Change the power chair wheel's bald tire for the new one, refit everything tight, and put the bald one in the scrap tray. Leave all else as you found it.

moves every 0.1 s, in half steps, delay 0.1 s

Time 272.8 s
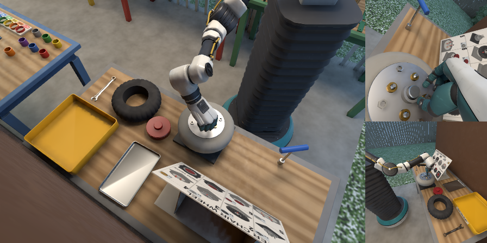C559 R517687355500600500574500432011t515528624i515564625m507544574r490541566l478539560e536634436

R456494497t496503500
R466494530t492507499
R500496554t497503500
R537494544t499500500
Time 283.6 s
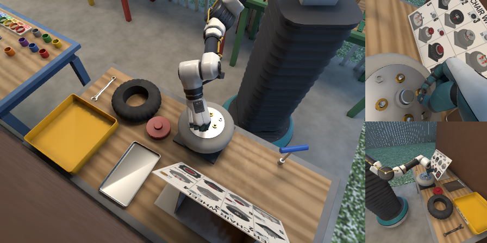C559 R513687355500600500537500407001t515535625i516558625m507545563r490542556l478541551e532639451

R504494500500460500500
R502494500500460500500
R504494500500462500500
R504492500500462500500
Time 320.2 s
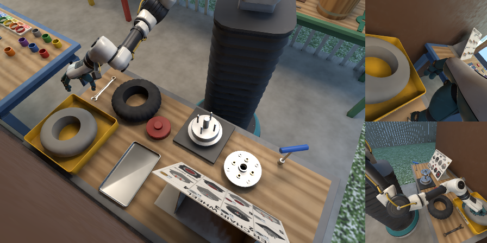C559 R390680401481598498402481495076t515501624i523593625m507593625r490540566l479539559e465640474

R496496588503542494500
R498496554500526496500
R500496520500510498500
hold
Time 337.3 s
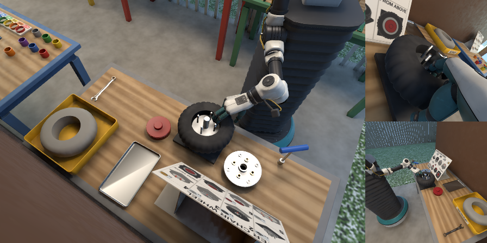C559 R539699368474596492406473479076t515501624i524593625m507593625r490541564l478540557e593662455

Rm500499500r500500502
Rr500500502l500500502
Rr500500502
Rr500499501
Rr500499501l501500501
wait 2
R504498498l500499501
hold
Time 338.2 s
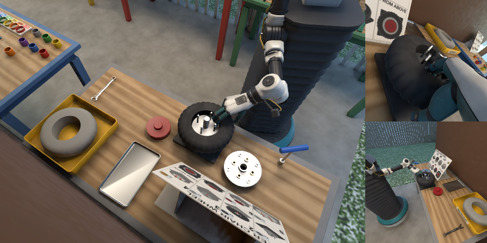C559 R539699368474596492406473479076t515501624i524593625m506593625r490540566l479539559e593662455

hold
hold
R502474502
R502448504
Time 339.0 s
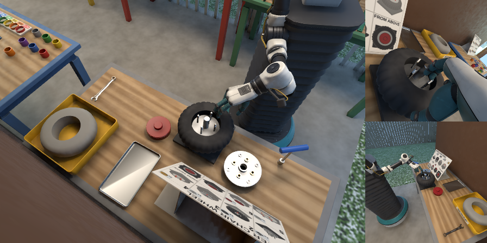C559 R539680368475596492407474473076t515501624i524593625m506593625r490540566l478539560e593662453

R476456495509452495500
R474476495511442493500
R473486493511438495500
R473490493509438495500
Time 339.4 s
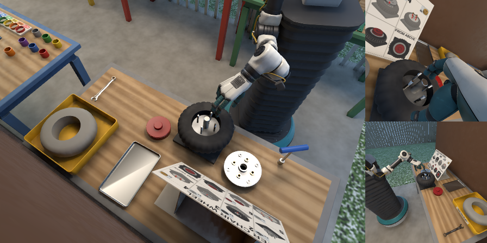C559 R533674366482598490425480437076t515501624i524593625m506593625r490540566l478539560e579662458

R473492493511436495500
R473494493511436493500
R473496493511438493500
R473496493509438493500
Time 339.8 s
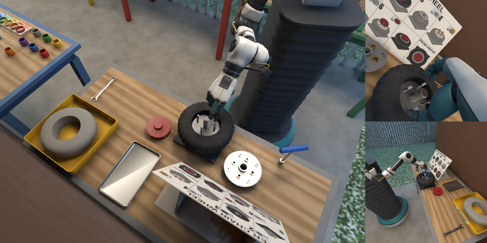C559 R526674365492599493467490406076t515501624i524593625m506593625r490540566l478539560e555657464

R473498493509438493500
R471500493511438493500
R471508491511438493500
R475516491509444493500
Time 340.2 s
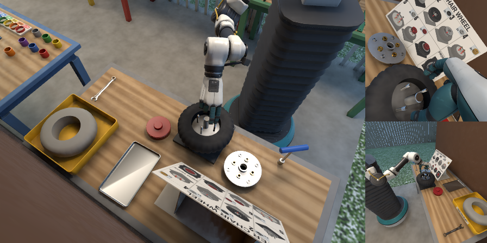C559 R521675363498600498507498400076t515501624i524593625m506593625r490540566l478539560e537645464

R485512494505466494500
hold
hold
hold
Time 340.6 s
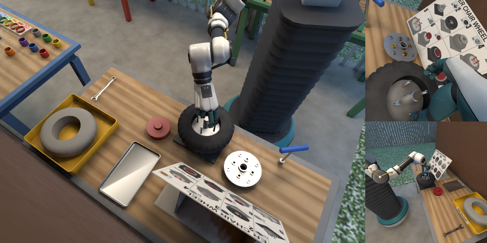C559 R519677363500600500522500403076t515501624i524593625m506593625r490540566l478539560e535642461

hold
hold
R530496467t500513500i500486500m500488500
R560494432
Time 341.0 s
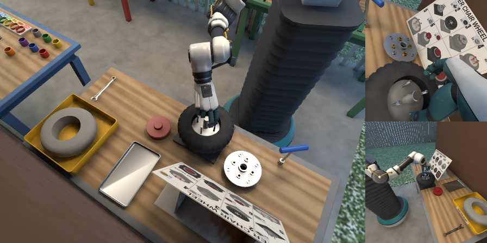C559 R520677361500600500522500402072t515503624i524590625m506590625r490540566l478539560e537644458

R574494416500498502500t500512500i500487500m500488500
R572496417t500504500
R569494419t500503500i500496500m500495500
R569490421500500500500m500496500
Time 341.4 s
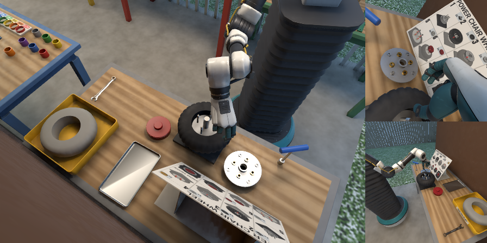C559 R537676340500600500523500403047t515515624i524577625m506577625r490540566l478539560e556647437

R571492423t500503500
R569502425t500504500i500498500m500498499l500500499
R558530434500498502500t501512498i499494499m500494498r500500498l501501498
R544560447t500503500i500499500m500498500r499500500l501500500
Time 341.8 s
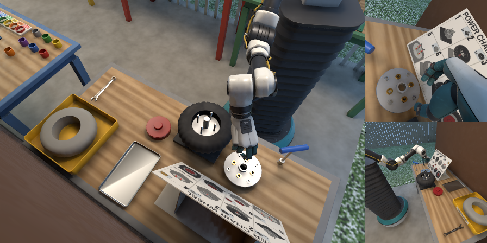C559 R550681324500600501524501403035t515523624i523572625m506573624r490540565l479539559e570641422

R525584471t500498501i500501501m500501501
R511588491t499495501r500500501l500500501
R504556502t500497500
R502518504m500501500
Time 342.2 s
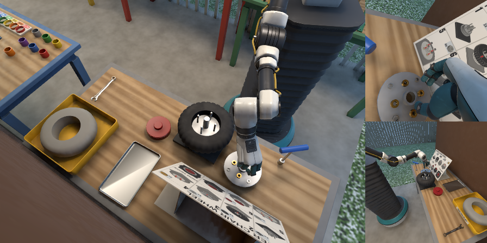C559 R553695321500600501524501403041t515519624i524575626m506575625r490540566l479539560e573639418

hold
hold
R502514504
R501532506
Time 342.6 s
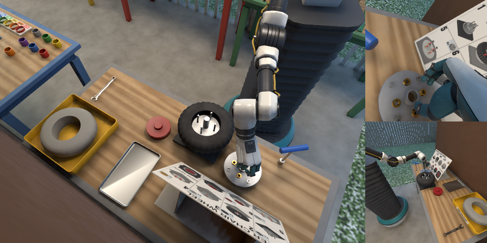C559 R553698322500600500524501403041t515519624i524575626m506575625r490540566l479539560e573639418

R501538506
R500530504
R500516502
R502502502
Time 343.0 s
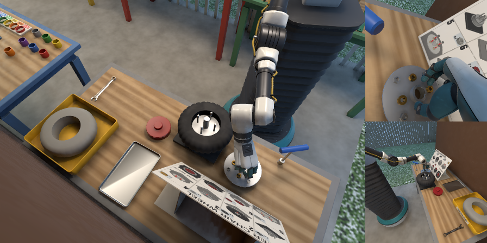C559 R552704322500600500524500403041t515519624i524575626m506575625r490540566l479539560e573638417

hold
hold
hold
hold
R502506502
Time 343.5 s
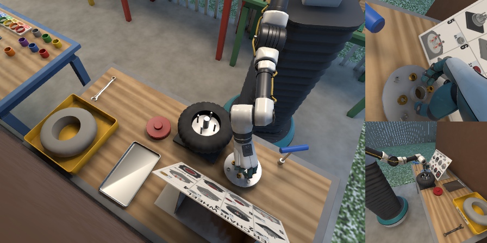C559 R553704322500600500524500403041t515519624i524575626m506575625r490540566l479539560e573638417

R502516502
R502518502
R502512502
R502506504
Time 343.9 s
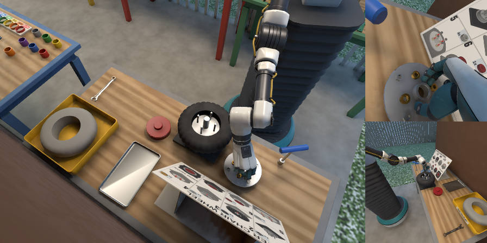C559 R552708322500600500524500403041t515519624i524574626m506575625r490540566l479539560e573636416

hold
R502500504500500500500
Ri500501499
Rt500505500i500494500m500495500
R502500504
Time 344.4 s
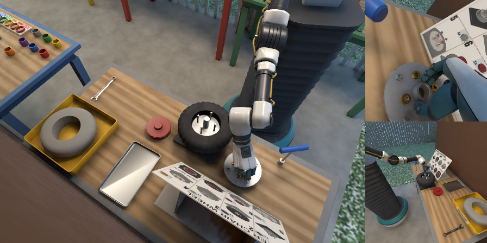C559 R553708322500600500524500403041t515519624i524575625m506575625r490540566l479539560e573636416

Ri500495500m500495500
Rt500504500i500494500m500495500
Rt500499500i500494500m500495500
Ri500499500m500495500
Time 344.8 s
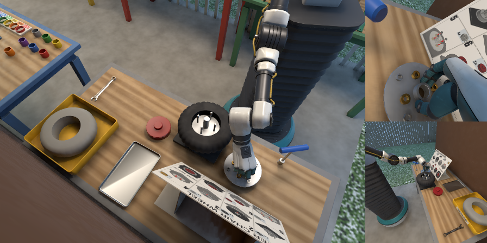C559 R552708322500600499524499403031t515521624i524568626m506568626r490540566l479539560e573636416

Rt500505499i499496499m500498499
Rt501518496i499492497m500494497r500500498l500500498
Rt502527492i498486496m500489495r500500497
Rt503528492i498485496m499487495l501500497
Rt503527492i498485496r500500497
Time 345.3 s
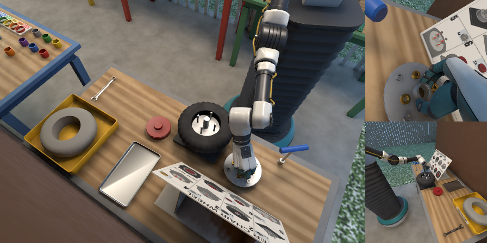C559 R552708322500600500524499403028t514524624i524567625m506567625r490540563l479539557e573636416

Rm499487495r500500497l501501497
R502492504i498485495
R501484506r500500497l500500498
R502474504t503523493r500500497l500500498
R502466500t504525492i498484496m500488496l500500498
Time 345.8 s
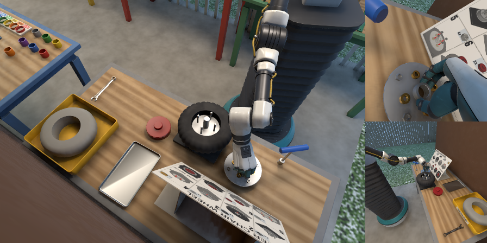C559 R552707323500600500524500403025t514526624i524567625m505565624r490540560l479540554e573638417

R504464500t504527491i498483495m500487495r500501498l500501498
R506466503r500501498l500501498
R504476502
hold
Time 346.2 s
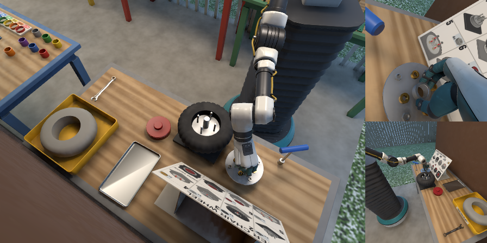C559 R553702323500600500524500403026t515525624i525567626m505565625r490541557l479541552e573640419

Ri496482494r499501499l500501499
hold
R502486502
R502454502m501488495r500502499
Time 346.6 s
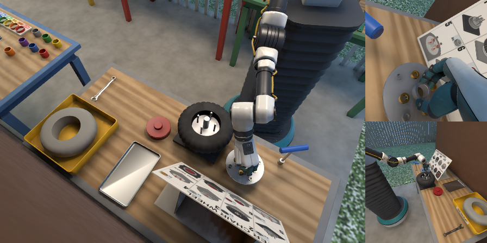C559 R553700323500600500524500403026t515525624i524568626m505565625r490542556l478542551e573640419

R502422504
R502406504
R502408504
R495412506
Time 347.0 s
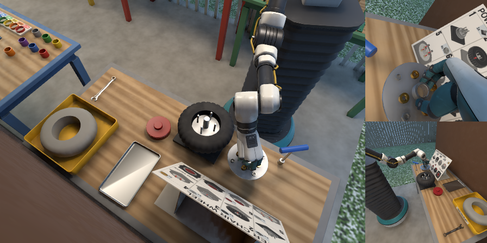C559 R552684323500600500524500403026t515525624i525568626m506565625r490543555l478542551e572641420

R487418513
R472436533
R460458554
R452478567
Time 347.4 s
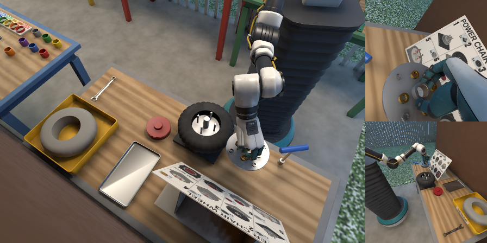C559 R546671329500600500524500403026t515525624i525568626m506565625r490543555l478542551e566642425

R448488567
R445492564500502500500
R443492562
R445492560
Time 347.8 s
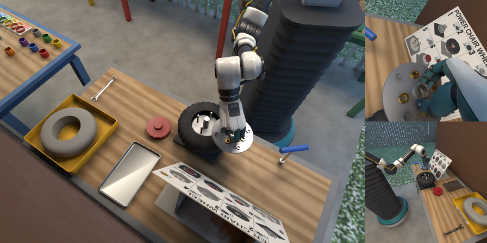C559 R533670345500600499523500403026t515525624i525568626m506565625r490543555l478542551e553646438

R445494560
R442498566
R444504566
R453522557
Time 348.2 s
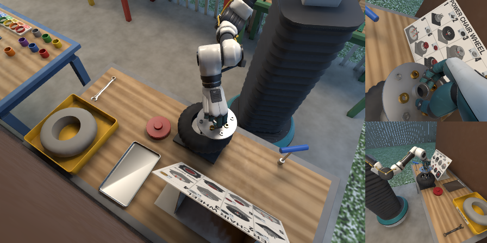C559 R520672358500600499523500403026t515525624i525568626m506565625r490543555l478542551e538643453

R467536541
R485528523
R497506508500502500500
Rt502528491i497481494m500489496
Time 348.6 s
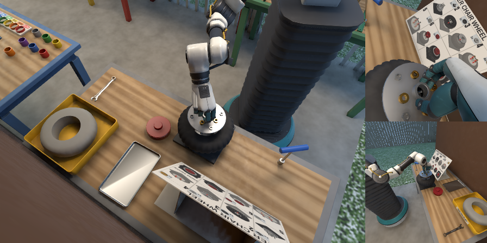C559 R517677362500600499522499403026t515525624i525568626m506565625r490543555l478542551e534642460

hold
hold
R502500502500498496500
R504506502499496494500
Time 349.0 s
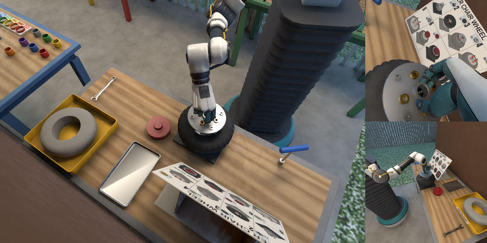C559 R517678362502600500523499403026t514525624i525567626m506565625r490543555l478542551e534641460

R504508504498496496500
R506506505500498498500
R506502503
hold
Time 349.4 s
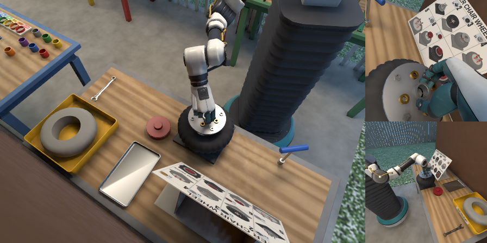C559 R517680363504600500524499403026t514525624i525567626m506565625r490543555l478542551e534642460

Rt504528491
hold
hold
R502492502498506502500
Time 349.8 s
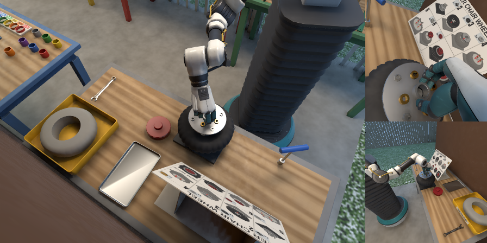C559 R517680363503600499524499403026t514525624i525567626m506565625r490543555l478542551e535642460

R502492502498510502500
R502496502
R502498500t505528490i496481493
R502500500
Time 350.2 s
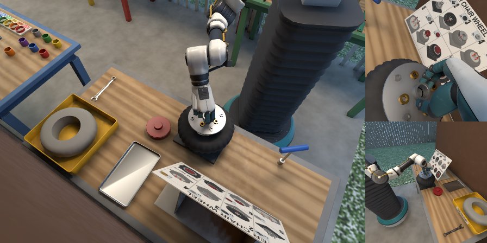C559 R517681363503600499520498402026t515525624i525567626m506565625r490543555l478542551e535642461

R502500500
R504502502
R504500502
R502498502
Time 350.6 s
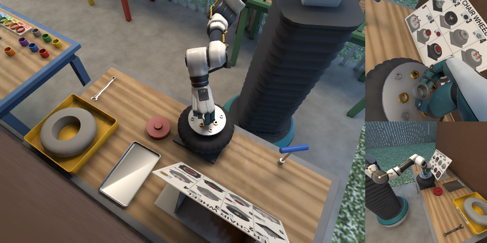C559 R517682363503600498520498402026t516525624i524567626m506565625r490543555l478542551e535643461

hold
hold
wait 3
R504494502
hold
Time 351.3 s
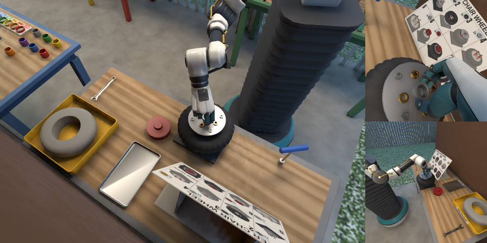C559 R517682363503600499520498402026t516525624i524567626m506565625r490543555l478542551e535643461

hold
R504496504500496502500
R504498504500492504500
R504498502500492502500
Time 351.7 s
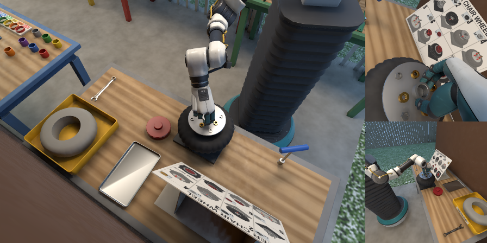C559 R517682363501600498523498403025t516526624i524568626m506565625r490543555l478542551e535643461

R506498503
R506500505500500500500t502527491i498483495m500488495
R506500505500504500500
R506500505500506500500
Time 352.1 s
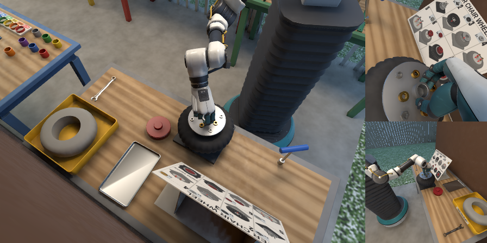C559 R517682362501600498523498403025t516526624i525568626m506565625r490543555l478542551e536643461

hold
hold
R506500505502498500500
R506502505
hold
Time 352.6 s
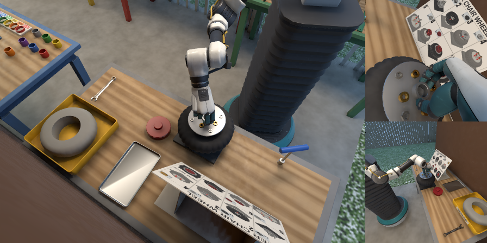C559 R517683362501600498522498402026t515526624i526568626m506565625r490543555l478542551e536643461

hold
R506498505500496498500t504528491i496483495
R506494505
R506494505500494500500
R508494505500494500500
